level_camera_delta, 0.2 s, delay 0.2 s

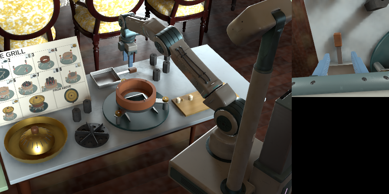R -52 1179 1711, 0 100 0, 44 0 -90, 50. Base. Camera 1259, 2 63 77, 100 -3 0

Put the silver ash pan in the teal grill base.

R510513508
